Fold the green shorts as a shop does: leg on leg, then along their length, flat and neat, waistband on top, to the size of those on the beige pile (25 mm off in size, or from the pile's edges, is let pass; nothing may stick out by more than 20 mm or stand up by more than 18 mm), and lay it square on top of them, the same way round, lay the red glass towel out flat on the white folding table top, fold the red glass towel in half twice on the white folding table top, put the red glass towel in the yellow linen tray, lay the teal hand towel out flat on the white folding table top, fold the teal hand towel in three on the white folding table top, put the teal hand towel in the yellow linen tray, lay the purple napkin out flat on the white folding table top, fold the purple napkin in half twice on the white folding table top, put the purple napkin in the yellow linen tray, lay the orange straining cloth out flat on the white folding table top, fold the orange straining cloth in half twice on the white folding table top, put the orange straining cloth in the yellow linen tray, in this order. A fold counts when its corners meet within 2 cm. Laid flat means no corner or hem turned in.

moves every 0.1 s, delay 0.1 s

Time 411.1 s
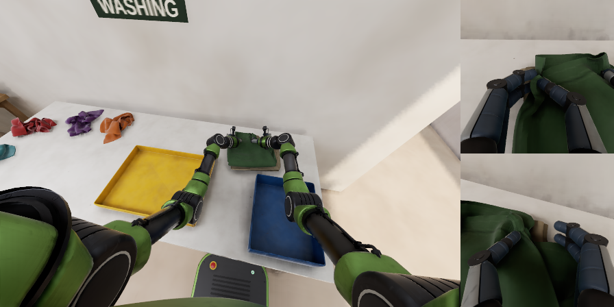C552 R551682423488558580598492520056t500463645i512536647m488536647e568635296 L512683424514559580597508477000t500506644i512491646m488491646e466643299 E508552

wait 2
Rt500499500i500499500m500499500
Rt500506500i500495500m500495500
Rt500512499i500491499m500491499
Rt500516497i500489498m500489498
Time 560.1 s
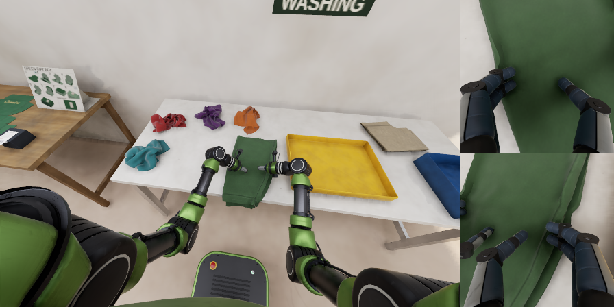C552 R554683367488582556599509509029t500476645i512522646m488522646e562653253 L516689376528582550579510440068t500543645i512458647m488457647e459650276 E508552

hold
hold
hold
hold
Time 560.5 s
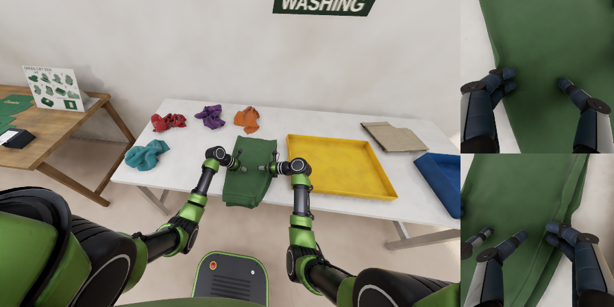C552 R554683367488582556599509509029t500476645i512522646m488522646e562653253 L516689375528582550579510439069t500543645i512458647m488457647e459650276 E508552

Lm500500499
hold
R500500499 Lm500501500
R500501499 Lm500500501
R500503499
R500505499
R499506499
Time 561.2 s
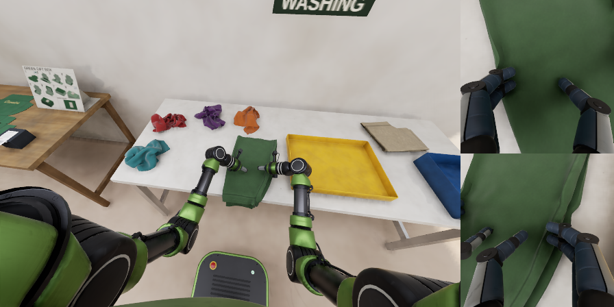C552 R554684367488582556599509509029t500476645i512522646m488522646e562653253 L516689375528582550579510439069t500543645i512458647m488457647e459650276 E508552

R499506499 Lm500500499
R499506499
R500507499
R500507499
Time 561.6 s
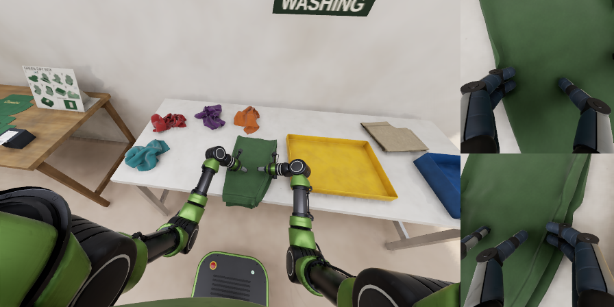C552 R554686367488582556599509509029t500476645i512522646m488522646e562653252 L516689375528582550579510440069t500543645i512458647m488458646e459650276 E508552

R500506499
R500505499
R500499499m500501501
Rm500502501
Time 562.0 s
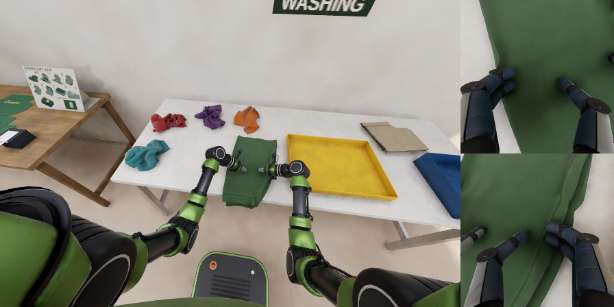C552 R554688367488582556599509509029t500476645i512522646m488522646e562653252 L516689375528582550579510439069t500543645i512458647m488457646e459650276 E508552

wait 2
Rm500502501
Rm500503501
hold
L500501499
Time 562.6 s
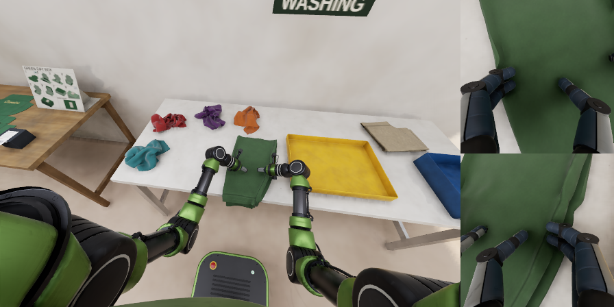C552 R554687367488582556599509509029t500476645i512522646m488522647e562653252 L516689375528582550579510439069t500544645i512458647m488457646e459650276 E508552

R502499499
R504499498 L500501499t500501501
R507499497 Lm500500501
R508500497
R509500497 Lt500501500
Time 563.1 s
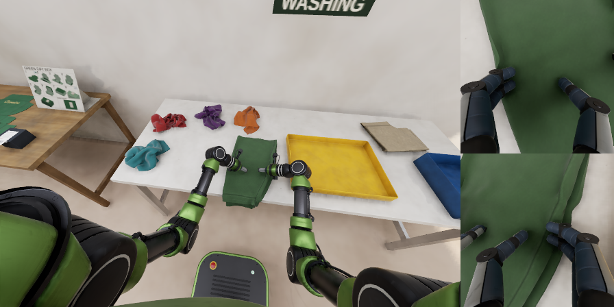C552 R555687366488582556599509509029t500476645i512522646m488523647e563653252 L516689375528582550579510439069t500543646i512458647m488457646e459650276 E508552

R509500497 Lm500501500
R508500497
R507500497
R505499497
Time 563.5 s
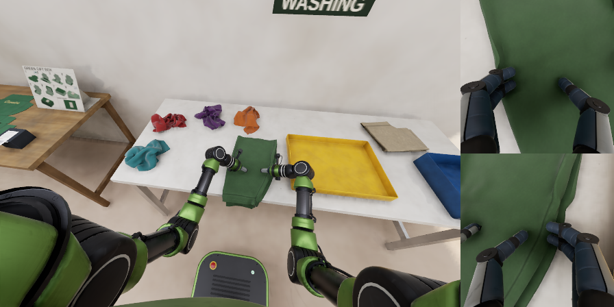C552 R558688365487582556599509509029t500476645i512522646m488523647e563653252 L516689375528582550579510439069t500544646i512458647m488458647e459650276 E508552

hold
R501499499m500500499 Lt500501499
Rm500499499
hold
Rm500499500 Lt500501500
hold
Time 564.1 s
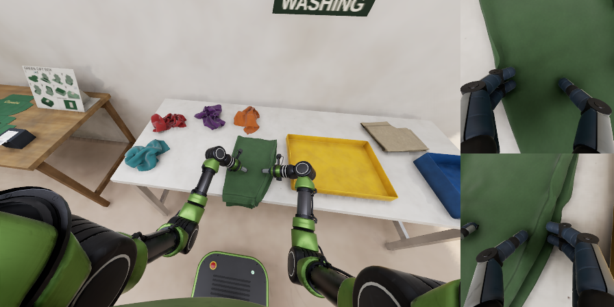C552 R559688365488582556599509509029t500476645i512522646m488523646e563653251 L516689375528582550579510440069t500544645i512458647m488458647e459650276 E508552

R499498499 L500499499
R499491498 L499492498
R499483496t500497500i500503500m500503500 L498483496t500500501i500501500
R499478493503497497500 L495477493503503501500
R498479489506493494500t500496500i500504500m500503500 L493477490507507502500i500501500
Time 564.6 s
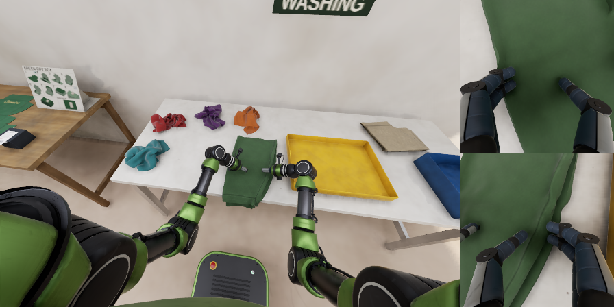C552 R559684364488582556599509509032t500475645i512524646m488524646e563653251 L516686375528582550579510439069t500544645i512458647m488458647e459650276 E508552

R497483486509490491500t500496500i500505500m500504500 L492482487510510504500t500495500i500503500m500503500
R497488485511488489500 L491487486512512505500t500498500i500501500m500502500
R496492485512487488500t500495500i500505500m500505500 L491491486513512505500t500495499i500505500m500505500
R496494486512487488500t500497500i500503500 L491493485513512505500t500499500i500501500m500501500
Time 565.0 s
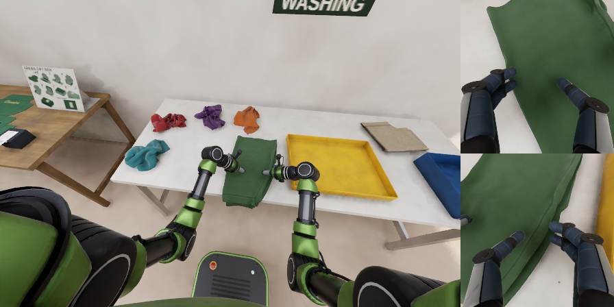C552 R558678360489577563598496521040t500471645i512528647m488528646e562654247 L513680371531577556570521432065t500541646i512459647m488459647e457652272 E508552

R496495485511487488500t500494500i500506500m500506500 L490495485513512505500t500500499
R496496485511487488500t500497500i500503500m500503500 L490495484513513505500t500501500
R496497485511487488500t500493500i500507500m500507500 L490496485513513505500
R496497486512487489500t500497500i500503500m500503500 L491496484513513504500
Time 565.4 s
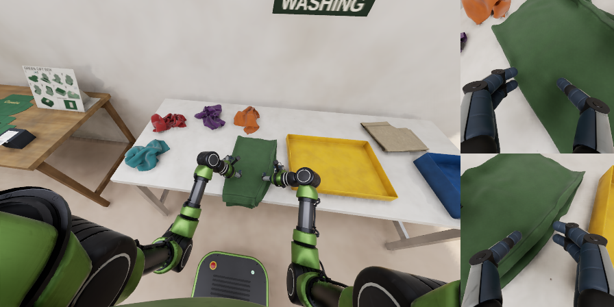C552 R557677355489569572591478534050t500466645i512533647m488533646e560655240 L510678366536569563558536427063t500541645i512461647m488461647e455654264 E508552

R496497486511486489500t500494500i500505500m500506500 L491496485512513504500
R496497485511486489500 L490496485512513505500
R497497485510485489500t500497500i500503500m500503500 L490496485511513505500
R497498485509485489500 L490496485511514505500
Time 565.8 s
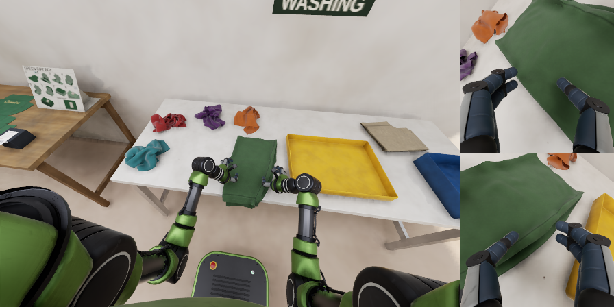C552 R555676351486560578581461545061t500460645i512538647m488538646e559655234 L507676361543561566544550425063t500541645i512461647m488461647e452655257 E508552

R498497486509485489500 L490496486510514505500
R497497486509485489500 L490497485510514506500
R497498486509485490500 L490497485510514506500
R497498486509485490500 L490498485510514506500
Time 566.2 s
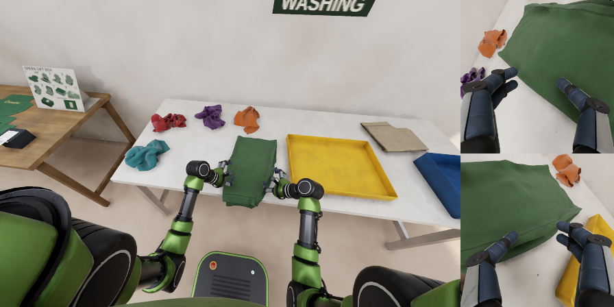C552 R554675346478554581565446553062t500460645i512539646m488539646e558655229 L504675356551556566527562427063t500541645i512461647m488461647e450655252 E508552

R497499485509484489500 L491498485510514505500
R497499485509484489500 L491498486511514505500
R497499486509484489500 L490498486510515505500
R497499487509484490500 L490498486510515505500
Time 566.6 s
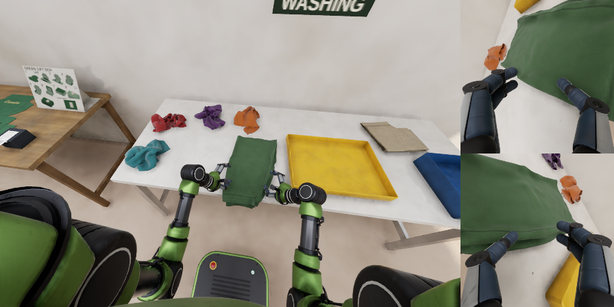C552 R553674341469548582546432557062t500460645i512539646m488539646e557655225 L500674352559551563511572432063t500541645i512461647m488461647e449655247 E508552

R497500486508483490500 L490500485508515506500
R498501486507483491500 L491500486508515506500
R498500486506483491500 L491500486508516506500
R498500486506483491500 L490502485508516505500
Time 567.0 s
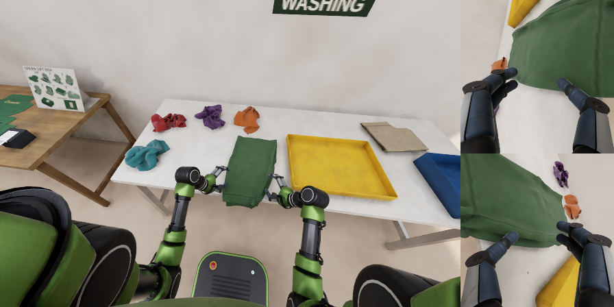C552 R552674337458545579526423558062t500460645i512539646m488539646e556655222 L497674347567549557494579439063t500541645i512461647m488461647e449655243 E508552

R497501486506482490500 L490502485507516505500
R497501486506482490500 L490501485507515505500
R497502486506482491500 L490501485507515506500
R498502486506483491500 L490502485508516506500
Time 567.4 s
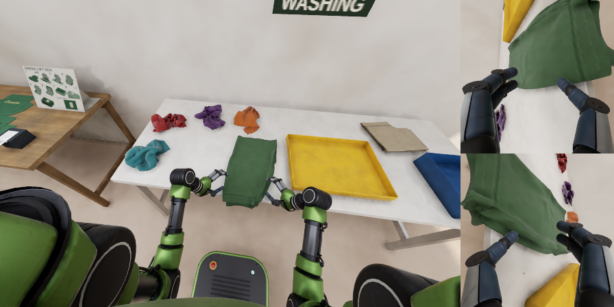C552 R551675332447545572504417555062t500460645i512539646m488539646e555655221 L494675341574548547478584450063t500541645i512461647m488461647e449655241 E508552

R497502486506482491500 L491502485507516505500
R497502485506482491500 L491502485506516505500
R497502484505481492500 L490502485506516505500
R497502483504481492500 L488502484505517505500
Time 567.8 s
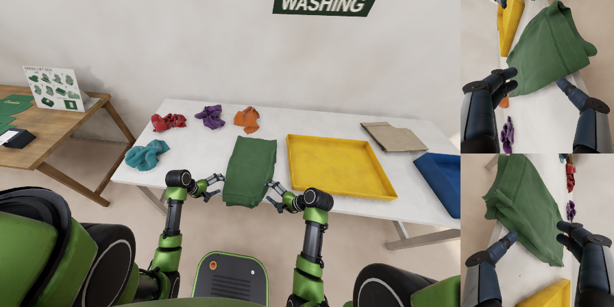C552 R549676327437546562483414548062t500460645i512539646m488539646e555655221 L491676336579549537464585463063t500541645i512461647m488461647e449655239 E508552

R497502483503481492500 L488502483505517505500
R497502483503481492500 L488502482505517505500
R496503483503481493500 L488504482505517505500
R496504484504481493500 L489505483504517505500
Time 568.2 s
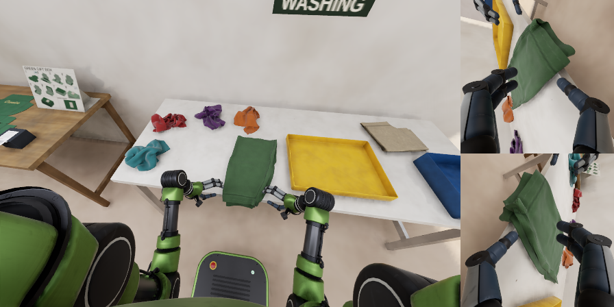C552 R548677321429551549465414538062t500460645i512539646m488539646e555655221 L487677330582552523452585477063t500541645i512461647m488461647e449655238 E508552

R496506487504481493500 L491507485504517505500
R497508490503481493500 L493509489504516505500
R497518494502485494500 L497518494504513504500
R498528498502489495500 L500529498503509503500
